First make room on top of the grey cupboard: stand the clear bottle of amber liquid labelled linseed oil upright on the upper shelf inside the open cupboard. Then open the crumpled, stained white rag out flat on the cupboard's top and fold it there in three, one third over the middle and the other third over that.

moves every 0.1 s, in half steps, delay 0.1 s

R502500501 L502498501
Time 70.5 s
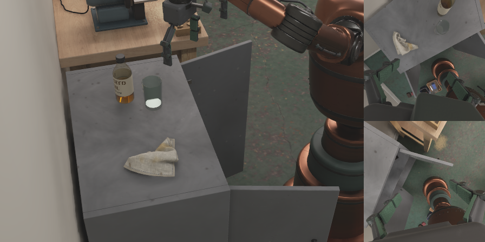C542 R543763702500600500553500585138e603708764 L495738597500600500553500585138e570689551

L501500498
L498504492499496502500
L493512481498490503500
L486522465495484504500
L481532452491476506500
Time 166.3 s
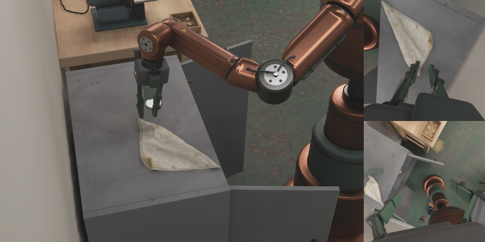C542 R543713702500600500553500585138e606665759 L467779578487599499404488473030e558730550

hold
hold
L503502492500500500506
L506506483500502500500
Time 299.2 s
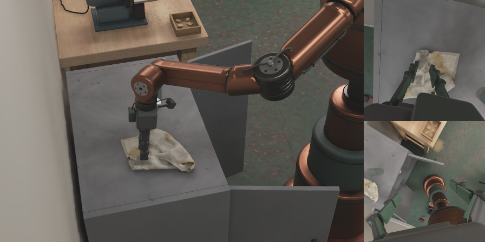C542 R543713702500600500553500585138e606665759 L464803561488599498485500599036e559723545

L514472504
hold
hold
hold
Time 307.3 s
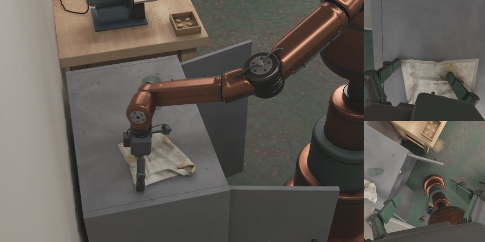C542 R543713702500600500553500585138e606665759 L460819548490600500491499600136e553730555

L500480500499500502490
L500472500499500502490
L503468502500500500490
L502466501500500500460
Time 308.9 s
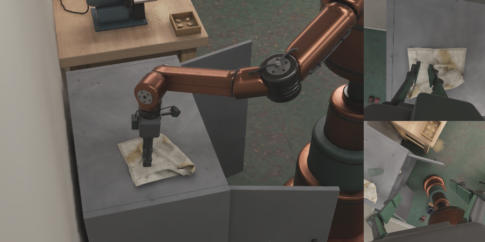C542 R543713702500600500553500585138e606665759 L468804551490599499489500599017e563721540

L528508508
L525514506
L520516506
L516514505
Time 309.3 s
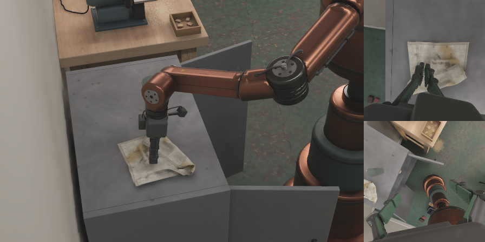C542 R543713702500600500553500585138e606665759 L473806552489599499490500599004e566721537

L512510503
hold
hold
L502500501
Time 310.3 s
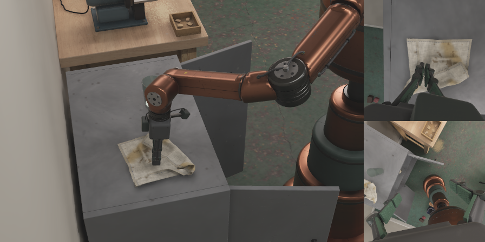C542 R543713702500600500553500585138e606665759 L474808552489599499490500599004e567722537

L503518499500502500500
L504520493
L503522488
L501516479
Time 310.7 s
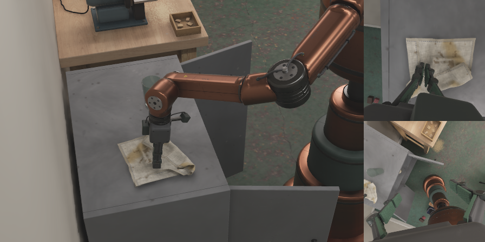C542 R543713702500600500553500585138e606665759 L474811551489599499490500600004e567724538

L500508474
L499500471
L500498469
L499500468
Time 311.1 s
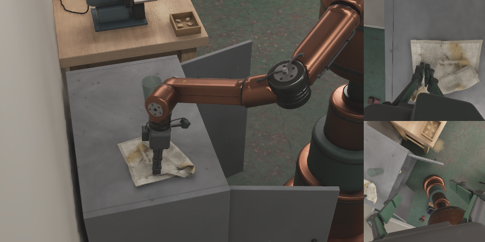C542 R543713702500600500553500585138e606665759 L474813546489599499490500600004e567724537

L499502468
L498502470
L498502470
L496500469
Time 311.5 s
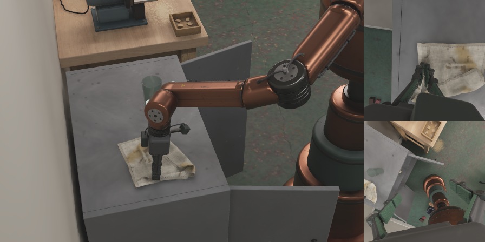C542 R543713702500600500553500585138e606665759 L473813541489599499491500600004e567724538

L496500469
L495498471
L495498471
L493496470
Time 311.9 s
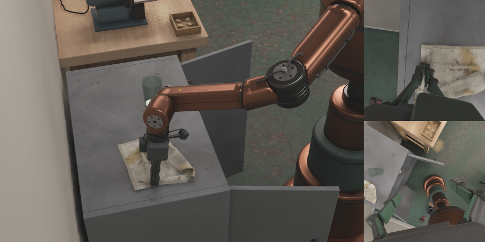C542 R543713702500600500553500585138e606665759 L472813534489599499490500600004e566724538

L496498469
L495498471
L495498471
L493496470
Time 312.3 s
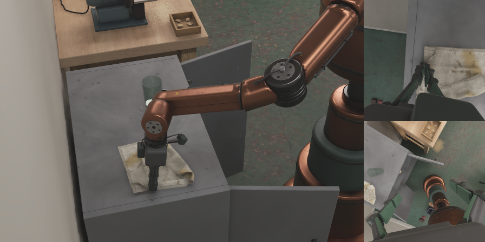C542 R543713702500600500553500585138e606665759 L471813530489599499491500600004e565724540

L496494469
L497486475
L497478482
L497470486
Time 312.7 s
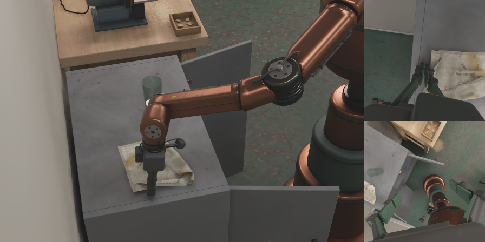C542 R543713702500600500553500585138e606665759 L470811525490599499490500600004e564723541

L499468490
L500470493
L500474496
L501478498
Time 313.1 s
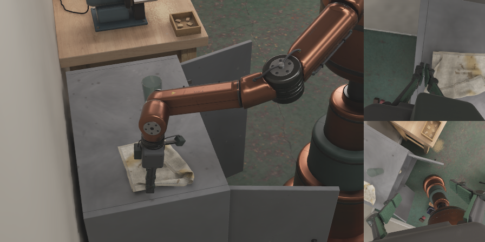C542 R543713702500600500553500585138e606665759 L470806523489599499490500600004e564721539

L502484501
L502490501
hold
hold
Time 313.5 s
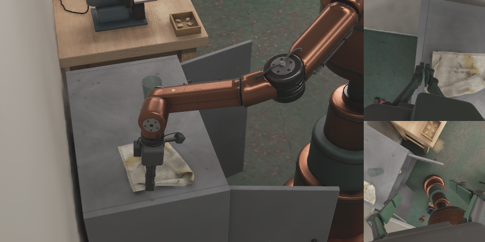C542 R543713702500600500553500585138e606665759 L470804523489599499490500600004e564719539

hold
L498498506500504500528
L498498511501508498500
L495498518501512498500
L492498523499516497500
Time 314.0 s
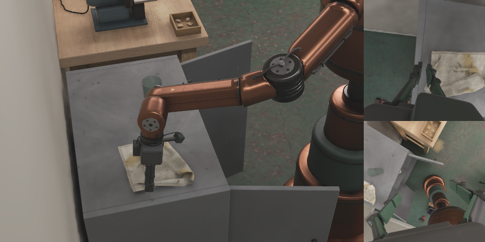C542 R543713702500600500553500585138e606665759 L469804525490599500494500600024e563720540

L491498530498520499500
L487498532500524500500
L486498534500526500500
L486498534501528498500
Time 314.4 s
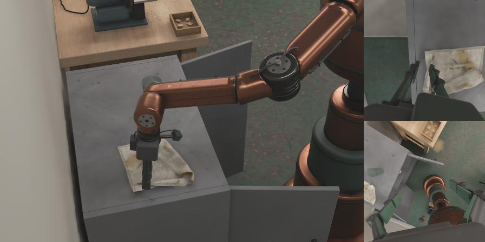C542 R543713702500600500553500585138e606665759 L467804530491600501508500600032e561720542

L487498532498526499500
L490498527498522499500
L493498522500516500500
L495498516500512500500
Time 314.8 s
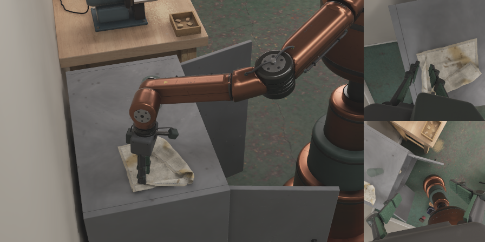C542 R543713702500600500553500585138e606665759 L465804535492600502522500598032e558721545

L498498511
hold
hold
hold
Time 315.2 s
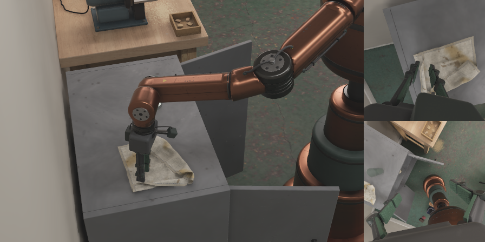C542 R543713702500600500553500585138e606665759 L464804536492600502525500597032e558721545

L496498502500496500518
L492498505502492501500
L486498510501484503500
L483498513500478504500
L479498515498472506500e493500507
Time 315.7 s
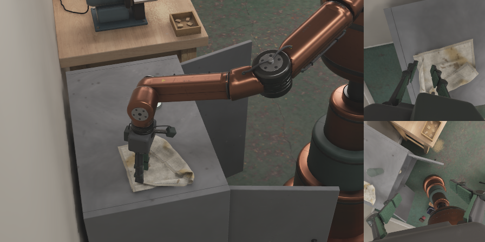C542 R543713702500600500553500585138e606665759 L463804537491600502519500598051e557722547

L479500515498470506500
L477502514498468506500
L478502517498466506500
L478504517497466508500
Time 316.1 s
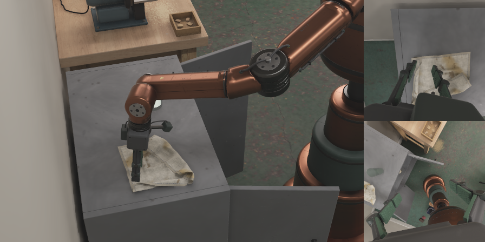C542 R543713702500600500553500585138e606665759 L459804539487599499500501600050e555723549

L481506514497466508500
L483506513497466508500
L484506514500468507500
L484510514500476504500
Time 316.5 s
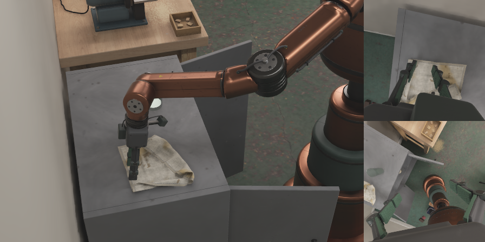C542 R543713702500600500553500585138e606665759 L455805542484599494479502598050e554725551

L485518512500484504500
L489522507
L492524505
L495520504
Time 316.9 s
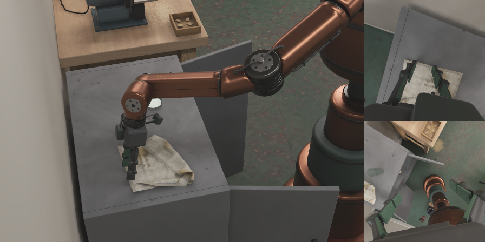C542 R543713702500600500553500585138e606665759 L452809543483598493470501595050e552727555

L496516502
hold
hold
hold
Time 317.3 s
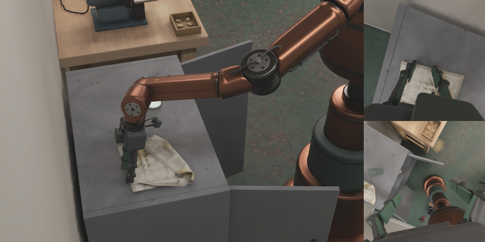C542 R543713702500600500553500585138e606665759 L452812544482598493470501595050e551728557

hold
L506500499500500500486
L508502495
L510502495
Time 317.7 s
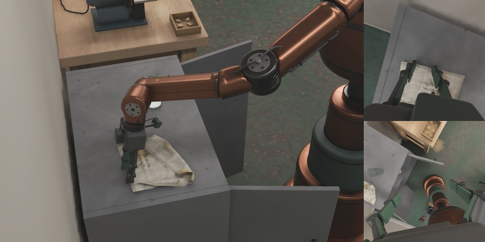C542 R543713702500600500553500585138e606665759 L452812544482598493470501595043e552728557

L510502495
L511504493
L510504495500498500500
L507502497
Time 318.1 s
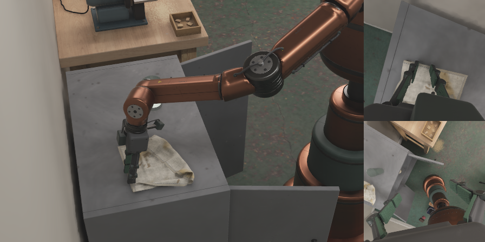C542 R543713702500600500553500585138e606665759 L454813542482598493470502595036e553729555

L506500499
hold
hold
hold
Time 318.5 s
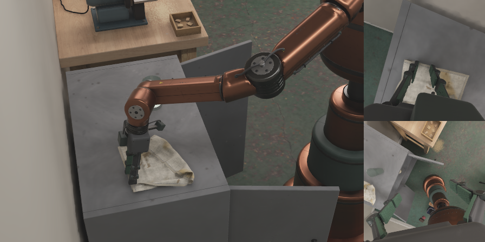C542 R543713702500600500553500585138e606665759 L454813542482598493469501595036e554729554

hold
L499500502
L499502502
L500506500
L500506500
hold
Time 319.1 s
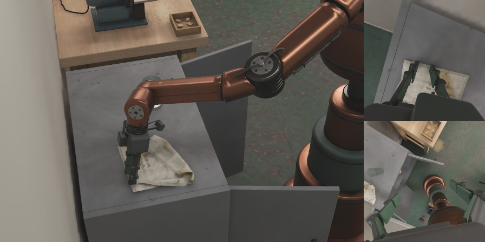C542 R543713702500600500553500585138e606665759 L454813542482598493469501595036e553729555

hold
hold
hold
L502506497
L503506495498500499508
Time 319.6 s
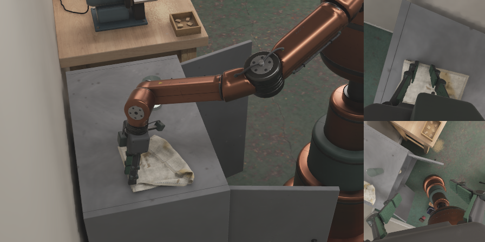C542 R543713702500600500553500585138e606665759 L454813542482598493469501595036e553729555

L504506493
L504508493498500499513
L504506493
L504506493500500500508
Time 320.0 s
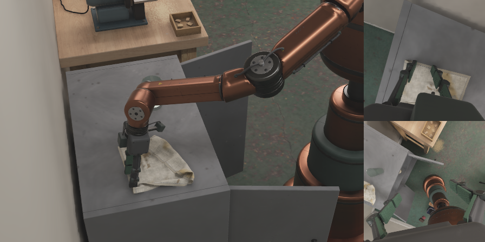C542 R543713702500600500553500585138e606665759 L454813541483598493469502595050e553729555

L504508490
L503506492500500500508
L505506492
L504506493500500500508
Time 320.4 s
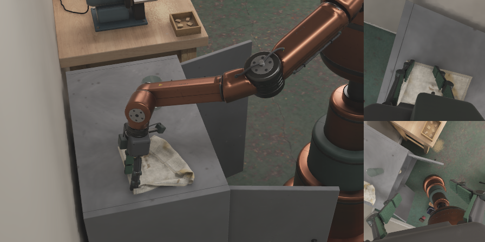C542 R543713702500600500553500585138e606665759 L455814539483598493469502595065e553729554

L504508493
L503506492500500500508
L503506492
L503506492500500500507
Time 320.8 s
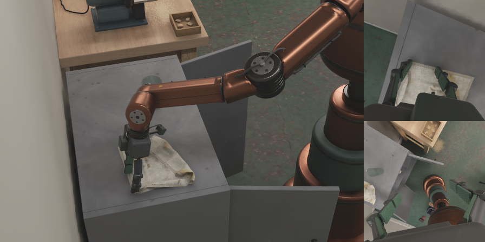C542 R543713702500600500553500585138e606665759 L455814538483598493469502595079e553729554

L504508493
L503506495500500500507
L503506495
L503506495500500500506
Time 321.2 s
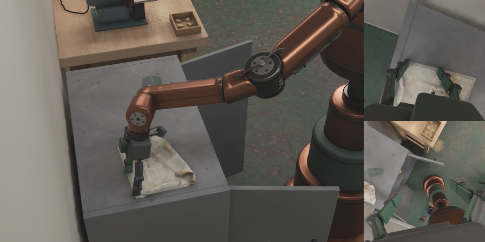C542 R543713702500600500553500585138e606665759 L455815537483598493469502595092e553729554

L504506493
L503506495500500500505
L504506493
L502504494500500500504
